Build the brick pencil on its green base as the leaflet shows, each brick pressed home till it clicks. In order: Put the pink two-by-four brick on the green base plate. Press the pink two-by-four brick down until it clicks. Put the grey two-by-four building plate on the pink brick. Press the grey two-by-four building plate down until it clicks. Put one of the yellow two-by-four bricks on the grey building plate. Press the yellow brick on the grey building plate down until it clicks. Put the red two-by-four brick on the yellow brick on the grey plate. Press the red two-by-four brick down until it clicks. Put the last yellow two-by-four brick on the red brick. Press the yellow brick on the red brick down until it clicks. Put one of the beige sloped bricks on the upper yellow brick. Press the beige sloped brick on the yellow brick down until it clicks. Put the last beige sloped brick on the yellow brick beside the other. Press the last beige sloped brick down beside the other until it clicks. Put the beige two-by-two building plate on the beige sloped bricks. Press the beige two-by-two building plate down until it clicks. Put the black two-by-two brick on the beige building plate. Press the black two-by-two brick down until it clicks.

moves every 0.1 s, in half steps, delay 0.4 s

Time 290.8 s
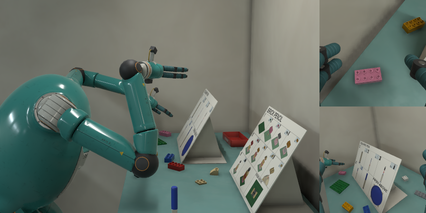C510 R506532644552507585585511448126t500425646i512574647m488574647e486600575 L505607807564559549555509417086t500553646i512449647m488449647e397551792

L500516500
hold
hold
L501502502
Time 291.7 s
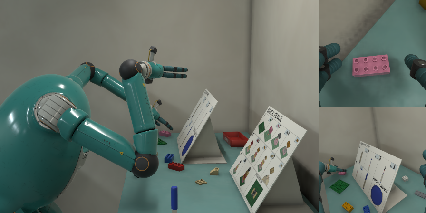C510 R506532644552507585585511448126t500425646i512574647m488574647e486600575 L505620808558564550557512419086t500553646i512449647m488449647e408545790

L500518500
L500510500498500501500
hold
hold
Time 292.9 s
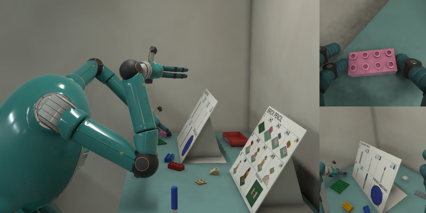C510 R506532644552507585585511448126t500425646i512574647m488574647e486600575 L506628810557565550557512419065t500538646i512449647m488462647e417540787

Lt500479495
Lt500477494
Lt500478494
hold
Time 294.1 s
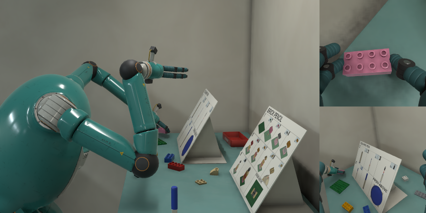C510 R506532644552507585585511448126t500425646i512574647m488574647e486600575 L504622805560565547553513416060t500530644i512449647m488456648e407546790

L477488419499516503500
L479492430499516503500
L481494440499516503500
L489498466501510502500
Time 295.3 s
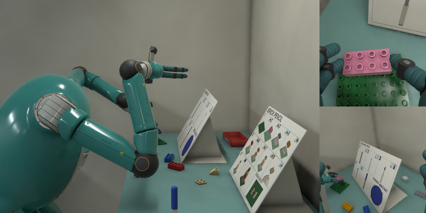C510 R506532644552507585585511448126t500425646i512574647m488574647e486600575 L495617774567566533531515406060t500530644i512449647m488456648e397551792

Re501500502 Le484560501
L500500500e486568497
Le487572495
Le484580491
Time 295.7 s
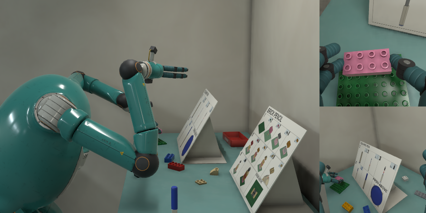C510 R506532644552507585585511448126t500425646i512574647m488574647e486600575 L495617774567566533531515406060t500530644i512449647m488456648e394560792

Le490584485
L502500499e495584482
Le499584477
L500500500502502499500e497578473
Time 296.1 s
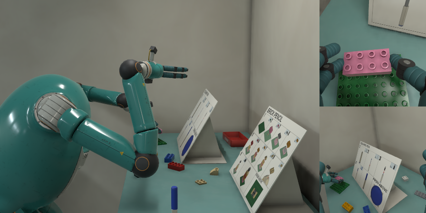C510 R506532644552507585585511448126t500425646i512574647m488574647e486600576 L495617774567567533531515406060t500530644i512449647m488456648e391576791

L500498500e499548481
L500500500500500500500
hold
hold
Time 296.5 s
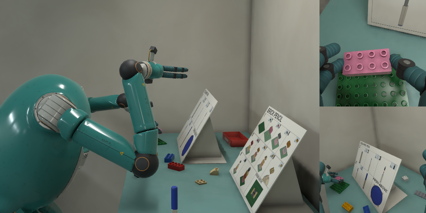C510 R506532644552507585585511448126t500425646i512574647m488574647e486600576 L495617774567566533531516406060t500530644i512449647m488456648e390594786

L500502500
L500518500
L497534499
L497526499
L500510500
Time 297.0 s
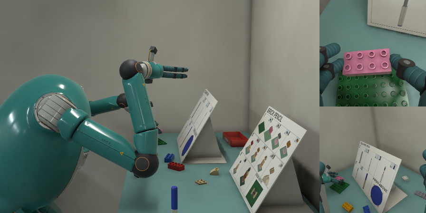C510 R506532644552507585585511448126t500425646i512574647m488574647e486600576 L495617774567566533531516406060t500530644i512449647m488456648e390596785

hold
hold
L486510497500498500500
L472520495
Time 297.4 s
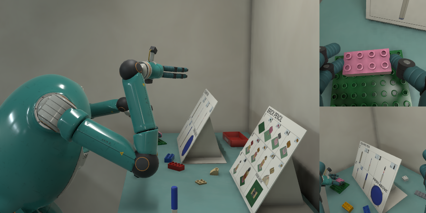C510 R506532644552507585585511448126t500425646i512574647m488574647e486600576 L495622774567567533531516406060t500530644i512449647m488456648e389598784

L475518495500498500500
L486510497
L494508499
L500508500
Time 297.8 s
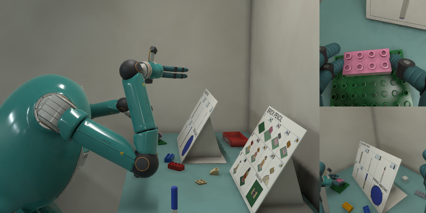C510 R506532644552507585585511448126t500425646i512574647m488574647e486600576 L493623774567567534532516406060t500530644i512449647m488456648e386599783

L500510500
L500510500
hold
L498502501500500500500
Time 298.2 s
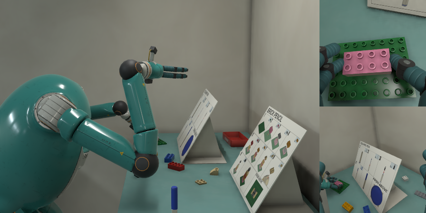C510 R506532644552507585585511448126t500425646i512574647m488574647e486600576 L490626773566566534532516407060t500530644i512449647m488456648e384600782

hold
hold
Lt500510500i500493499m500493500
Lt500517500i500493500m500484499
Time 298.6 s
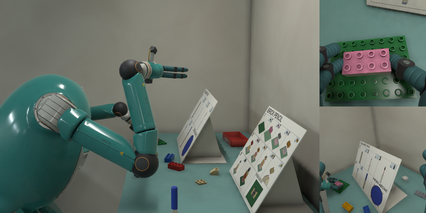C510 R506532643552507585585511448126t500425646i512574647m488574647e486600576 L490627773567566534532516407059t500529644i512449647m488455647e383600782

Lt500520500m500482498
Lt500510500i500498500m500485498
Lt500499501m500497500
Lt500494501m500503500
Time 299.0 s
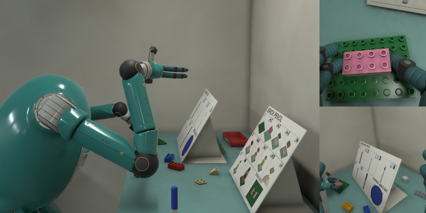C510 R506532644552507585585511448126t500425646i512574647m488574647e486600576 L490627773567566534532516407072t500536644i512444647m488450648e383600782

Lm500505501
Lt500497501m500504500
hold
Lt500499500
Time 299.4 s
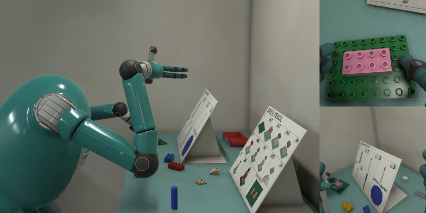C510 R506532644552507585585511448126t500425646i512574647m488574647e486600576 L490627773567566534532516407085t500543645i512443647m488439647e383600782

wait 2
L500478500497498499500t500512500i500504500m500504500
L499460506495494496500m500505500
L482470531489490495500i500505500m500505500
L466488557486486493500t500501500i500501500m500501500
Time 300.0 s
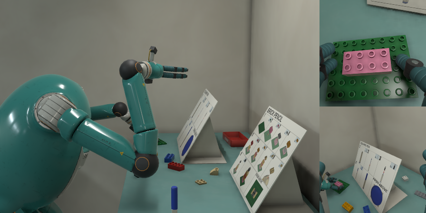C510 R506532644552507585585511448126t500425646i512574647m488574647e486600576 L490627773567566534532516407080t500540645i512443647m488443647e383600782

L464500561484484491500t500495500i500503500m500503500
L471508551486486493500t500501500i500502500m500501500
L486514529492492496500m500501500
L496520508
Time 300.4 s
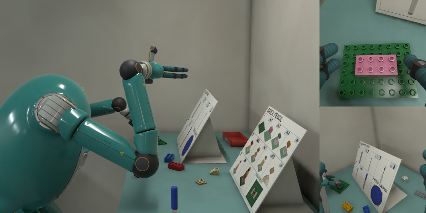C510 R506532644552507585585511448126t500425646i512574647m488574647e486600576 L487621780567566534539508408087t500551646i512447647m488448647e378599781

L500526500
L502532499
L498542501499498503500
L498548501
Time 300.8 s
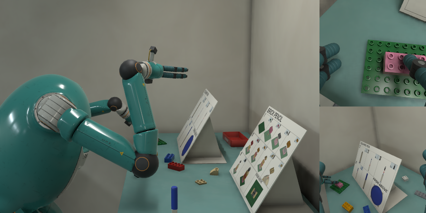C510 R506532644552507585585511448126t500425646i512574647m488574647e486600576 L483624787567566534545500411086t500551646i512449647m488449647e371601778

Lt500503501
L499538503
L499514503t500504501
L498490501t500504501
